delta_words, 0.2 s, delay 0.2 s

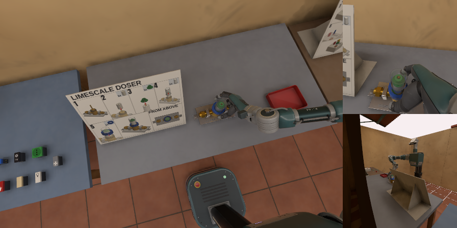R 208 755 242, -54 84 -3, -5 0 100, 73, tips 15 3 125, 24 91 126, 6 91 125, -10 40 66, -22 39 59. Base. Camera 832, -1 96 27, 100 1 0

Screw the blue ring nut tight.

R away 1 ccw 18 close 1t500500500i500499500m500500500r500500500l501500499 B500500500
